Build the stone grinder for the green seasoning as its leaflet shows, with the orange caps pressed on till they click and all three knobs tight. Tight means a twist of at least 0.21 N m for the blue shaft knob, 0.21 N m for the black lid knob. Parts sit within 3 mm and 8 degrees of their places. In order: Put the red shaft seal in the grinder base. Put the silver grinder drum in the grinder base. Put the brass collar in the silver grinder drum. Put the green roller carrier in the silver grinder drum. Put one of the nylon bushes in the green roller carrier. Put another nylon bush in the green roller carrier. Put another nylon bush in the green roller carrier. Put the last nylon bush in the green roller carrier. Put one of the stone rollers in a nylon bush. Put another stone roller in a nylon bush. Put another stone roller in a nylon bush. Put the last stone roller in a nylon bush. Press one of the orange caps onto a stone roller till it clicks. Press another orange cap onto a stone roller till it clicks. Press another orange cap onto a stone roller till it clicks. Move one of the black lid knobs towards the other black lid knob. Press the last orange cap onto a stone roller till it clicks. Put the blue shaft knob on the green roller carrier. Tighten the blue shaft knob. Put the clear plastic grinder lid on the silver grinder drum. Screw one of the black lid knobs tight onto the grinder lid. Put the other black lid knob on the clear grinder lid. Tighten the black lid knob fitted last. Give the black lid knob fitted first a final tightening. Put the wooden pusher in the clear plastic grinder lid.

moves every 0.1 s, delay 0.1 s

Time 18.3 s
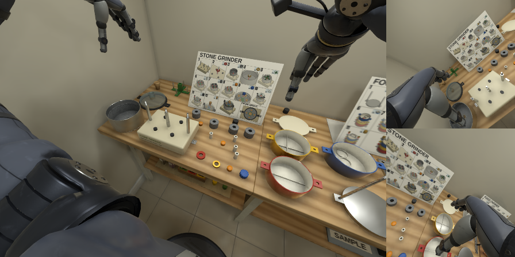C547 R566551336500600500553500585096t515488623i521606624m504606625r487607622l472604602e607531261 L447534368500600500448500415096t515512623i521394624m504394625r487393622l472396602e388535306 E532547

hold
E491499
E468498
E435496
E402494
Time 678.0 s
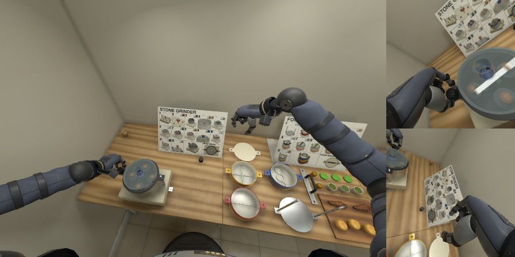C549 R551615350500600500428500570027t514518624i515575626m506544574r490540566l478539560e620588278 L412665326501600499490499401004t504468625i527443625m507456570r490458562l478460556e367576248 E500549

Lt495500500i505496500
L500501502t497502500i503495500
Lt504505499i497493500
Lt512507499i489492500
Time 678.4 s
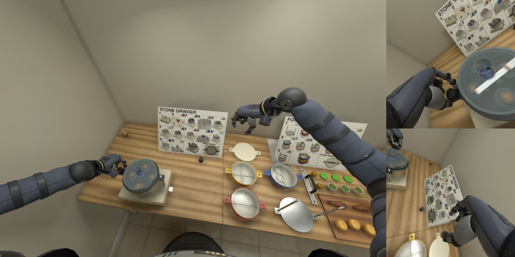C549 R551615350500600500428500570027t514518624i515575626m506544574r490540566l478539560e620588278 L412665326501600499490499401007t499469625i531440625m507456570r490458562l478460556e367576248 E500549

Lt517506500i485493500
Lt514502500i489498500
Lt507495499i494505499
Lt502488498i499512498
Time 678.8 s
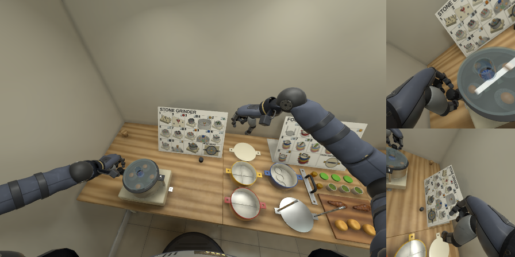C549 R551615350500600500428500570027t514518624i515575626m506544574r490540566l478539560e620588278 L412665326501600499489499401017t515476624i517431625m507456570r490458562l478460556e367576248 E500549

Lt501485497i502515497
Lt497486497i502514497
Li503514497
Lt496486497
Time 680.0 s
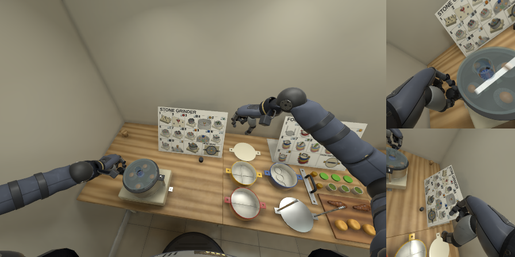C549 R551615350500600500428500570027t514518624i515575626m506544574r490540566l478539560e619588278 L412665326501600499490499401004t504468625i527443625m507456570r490458562l478460556e367576248 E500549

Lt496500499i504496500
Lt501503499i499494500
Lt509506500i492492500
Lt515507500i486492500
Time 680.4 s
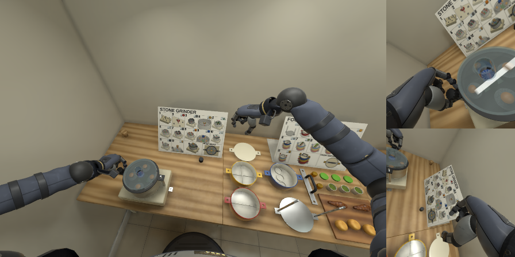C549 R551615350500600500428500570027t514518624i515575626m506544574r490540566l478539560e620588277 L412665326501600499489499401009t500471624i530437625m507456570r490458562l478460556e367576248 E500549

Lt516505500i487495500
Lt510498499i492502499
Lt504491498i498510498
Lt501485497i501515497
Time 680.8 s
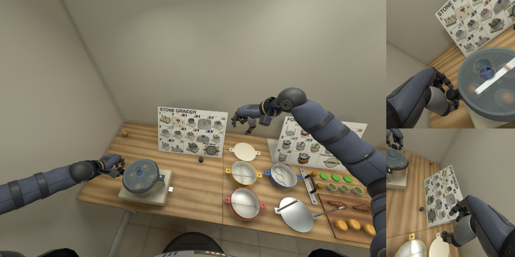C549 R551615350500600500428500570027t514518624i515575626m506544574r490540566l478539560e620588278 L412665326501600499489499401017t517476624i516432625m507456570r490458562l478460556e367576248 E500549

Lt497486497i502515497
hold
Lt497486497i503514496
Lt497485497i504514496
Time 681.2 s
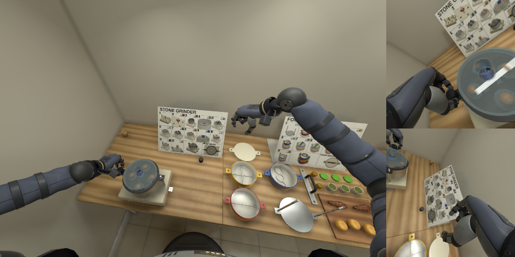C549 R551615350500600500428500570027t514518624i515575626m506544574r490540566l478539560e619588278 L413665326501600499489499401011t516472624i515436625m507456570r490458562l478460556e367576248 E500549

Lt496484497i505514496
Lt495483497i504514496
Lt496482497i503515496
Lt498482497i501515496
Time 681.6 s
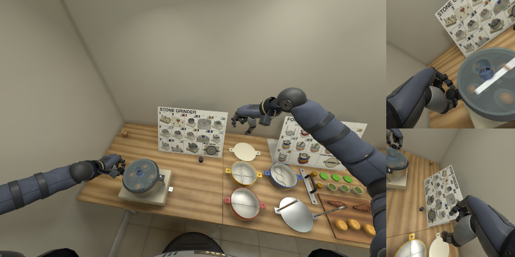C549 R551615350500600500428500570027t514518624i515575626m506544574r490540566l478539560e619588278 L413665326501600499489499401009t510471625i523439625m507456570r490458562l478460556e367576248 E500549

Lt501482497i500514496
Lt495495499i503501500
Lt495498499i504497500
Lt494500499i505495500
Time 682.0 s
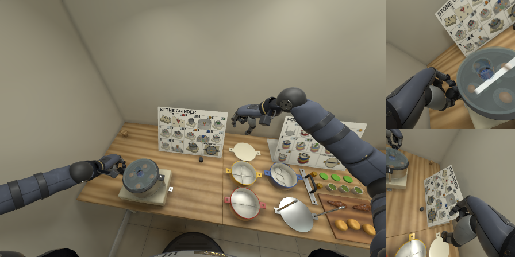C549 R551615350500600500428500570027t514518624i515575626m506544574r490540566l478539560e619588278 L413665326501600499490499401005t503469625i528443625m507456570r490458562l478460556e367576248 E500549

Lt498501499i502495500
Lt505505500i495493500
Lt513507500i487492500
Lt517506500i485494500
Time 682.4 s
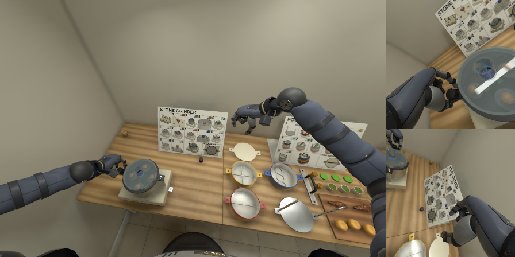C549 R551615350500600500428500570027t514518624i515575626m506544574r490540566l478539560e620588277 L412665326501600499489499401010t500471624i530437625m507456570r490458562l478460556e367576248 E500549

Lt513501500i490499500
Lt506493499i496507499
Lt502486498i501514498
Lt501485497i502515497
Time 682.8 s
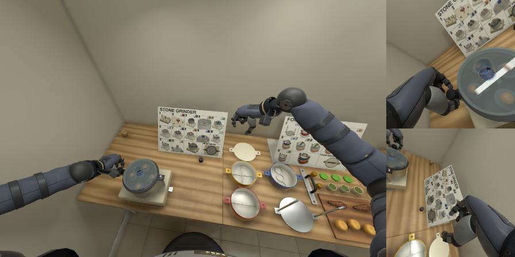C549 R551615350500600500428500570027t514518624i515575626m506544574r490540566l478539560e620588278 L412665326501600499489499401014t517474624i515433625m507456570r490458562l478460556e367576248 E500549

Lt497487497
Lt496487496i502513496
Lt496486496i503514495
Lt496485496i504514495
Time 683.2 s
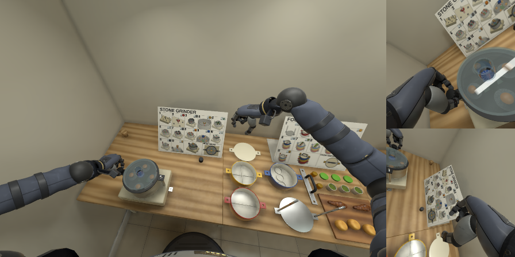C549 R551615350500600500428500570027t514518624i515575626m506544574r490540566l478539560e619588278 L413665326501600499489499401011t516472625i516436625m507456570r490458562l478460556e367576248 E500549

Lt496484497i505514496
Lt496483497i504514496
Lt497482497i502515496
Lt500482497i500514496
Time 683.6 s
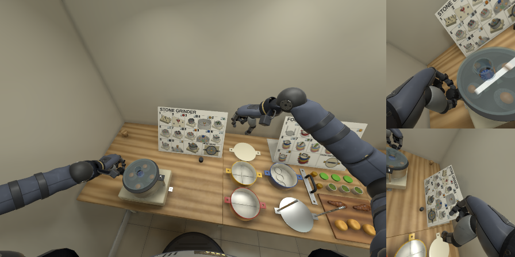C549 R551615350500600500428500570027t514518624i515575626m506544574r490540566l478539560e620588278 L413665326501600499490499401009t509471625i524439625m507456570r490458562l478460556e367576248 E500549

Lt502482497i499514496
Lt496497499i504499500
Lt495500499i505495500
hold
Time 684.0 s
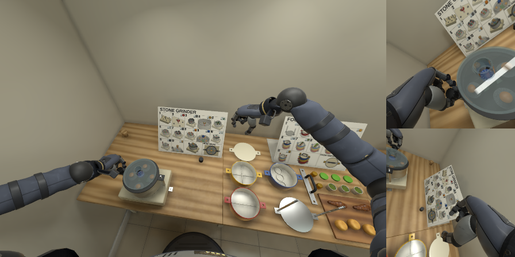C549 R551615350500600500428500570027t514518624i515575626m506544574r490540566l478539560e619588278 L412665326501600499490499401003t503468625i529444625m507456570r490458562l478460556e367576248 E500549

Lt502504500i498493501
Lt510506500i490492500
Lt516506500i485493500
Lt515502500i487497500
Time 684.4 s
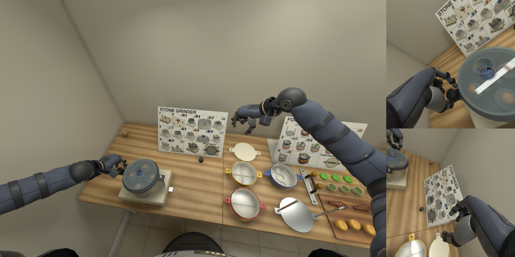C549 R551615350500600500428500570027t514518624i515575626m506544574r490540566l478539560e620588277 L412665326501600499489499401012t503473625i528435625m507456570r490458562l478460556e367576248 E500549

Lt509497499i493503500
Lt503490498i499511498
Lt501485497i502515497
Lt497486497i502514496
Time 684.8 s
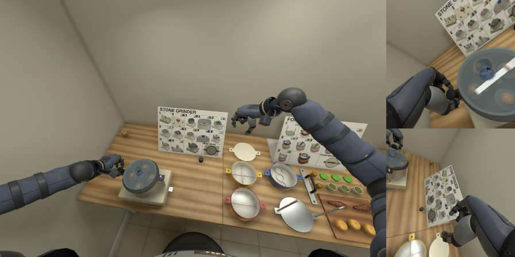C549 R551615350500600500428500570027t514518624i515575626m506544574r490540566l478539560e620588278 L413665326501600499489499401012t518473624i515435625m507456570r490458562l478460556e367576248 E500549

hold
Lt496487497i503513496
Lt496486497i504514496
Lt495485497i504514496
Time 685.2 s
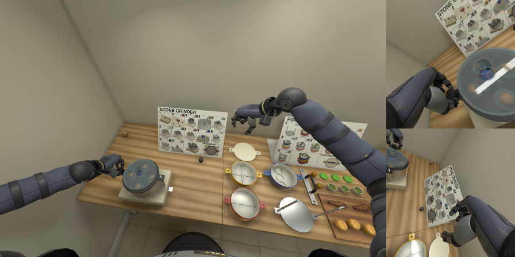C549 R551615350500600500428500570027t514518624i515575626m506544574r490540566l478539560e619588278 L413665326501600499489499401011t514472625i518437625m507456570r490458562l478460556e367576248 E500549

Lt496483497i504514496
Lt497482497i503515496
hold
Lt500482497i499514496
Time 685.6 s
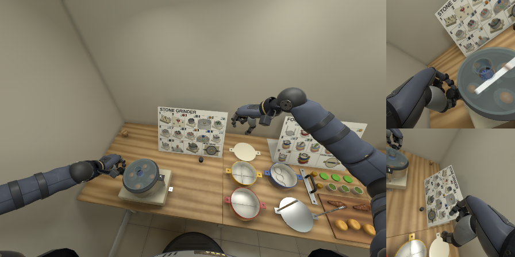C549 R551615350500600500428500570027t514518624i515575626m506544574r490540566l478539560e619588278 L413665326501600499490499401007t508470625i525440625m507456570r490458562l478460556e367576248 E500549

Lt495495499i504501500
L499501502t493498499i505498500
Lt494499499i505496500
Lt499502499i500494500
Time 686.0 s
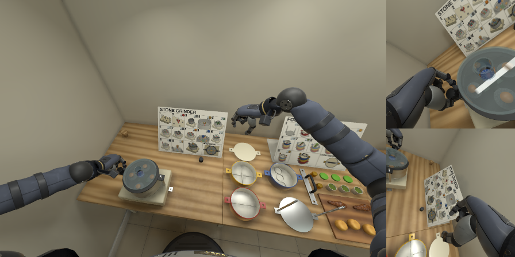C549 R551615350500600500428500570027t514518624i515575626m506544574r490540566l478539560e620588278 L412665326501600499490499401006t500469625i530441625m507456570r490458562l478460556e367576248 E500549

Lt507506500i493492500
Lt515507500i487492500
Lt517505500i486495500
Lt512499499i491501500
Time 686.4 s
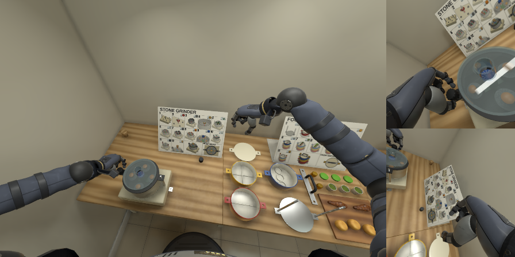C549 R551615350500600500428500570027t514518624i515575626m506544574r490540566l478539560e620588278 L412665326501600499489499401016t510475625i521432625m507456570r490458562l478460556e367576248 E500549

Lt505492499i497508499
Lt501486497i501514497
Lt500485497i502515497
Lt497487497
Lt496487497i503514496
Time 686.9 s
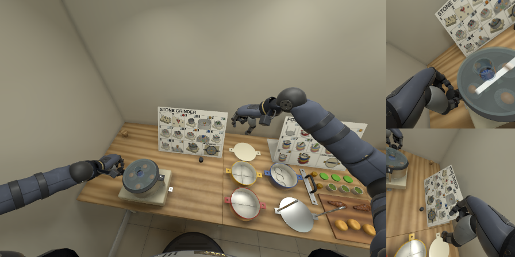C549 R551615350500600500428500570027t514518624i515575626m506544574r490540566l478539560e620588278 L413665326501600499489499401011t518472624i516436625m507456570r490458562l478460556e367576248 E500549

Lt495486497
Lt495485496i504514495
Lt495484496i504514495
Lt496483497i504515496
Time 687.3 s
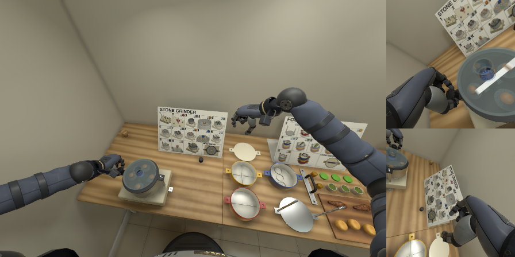C549 R551615350500600500428500570027t514518624i515575626m506544574r490540566l478539560e619588278 L413665326501600499490499401010t513472625i519437625m507456570r490458562l478460556e367576248 E500549

Lt497482497i503515496
Lt499482497i501515496
Lt500482497
Lt494497499i504499500
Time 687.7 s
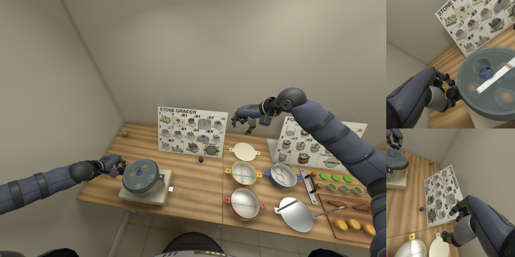C549 R551615350500600500428500570027t514518624i515575626m506544574r490540566l478539560e620588278 L412665326501600499490499401006t507470625i527442625m507456570r490458562l478460556e367576248 E500549

Lt493499499i505496500
Lt496501499i503495500
Lt503504499i496493500
Lt511507500i488492500
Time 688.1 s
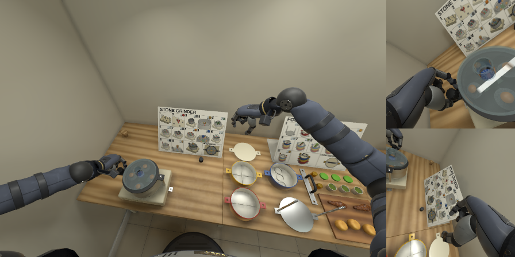C549 R551615350500600500428500570027t514518624i515575626m506544574r490540566l478539560e620588278 L412665326501600499490499401007t500470625i532439625m507456570r490458562l478460556e367576248 E500549

Lt516506500i485494500
Lt513502500i488498500
Lt508495499i495505499
Lt503488498i500512498
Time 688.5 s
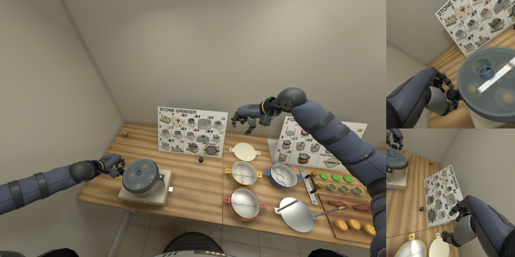C549 R551615350500600500428500570027t514518624i515575626m506544574r490540566l478539560e620588278 L412665326501600499489499401017t516475624i515432625m507456570r490458562l478460556e367576248 E500549

Lt501485497i502515497
Lt497486497i502514497
hold
Lt496486497i503514496
L499501500t496485497i504514496
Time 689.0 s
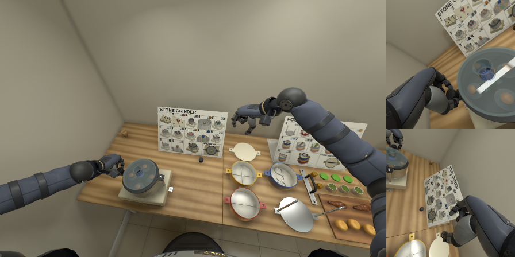C549 R551615350500600500428500570027t514518624i515575626m506544574r490540566l478539560e619588278 L413665326501600499489499401011t516472624i516436625m507456570r490458562l478460556e367576248 E500549

Lt495484496i505515495
Lt495483496i504515495
Lt495483497i503515496
Lt496482497i501515496
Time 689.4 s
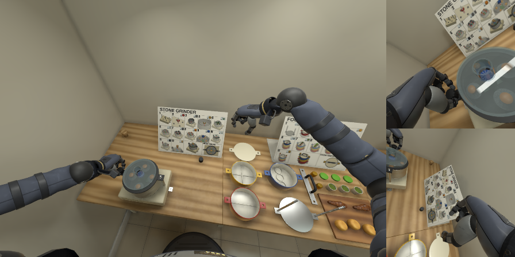C549 R551615350500600500428500570027t514518624i515575626m506544574r490540566l478539560e619588278 L413665326501600499490499401009t513471625i522438625m507456570r490458562l478460556e367576248 E500549

hold
Lt499487498i499507498
Lt495493499i503500500
Lt490499499i506494501
